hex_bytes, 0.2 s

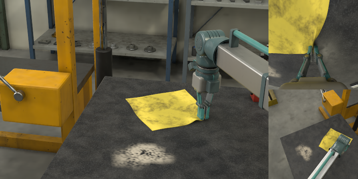R 213 652 1193, -2 100 0, 93 2 36, 3. Base. Camera 1547, 0 43 90, 100 -1 0

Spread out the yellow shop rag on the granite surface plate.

7FC7CF7407E57F6802F53800800800
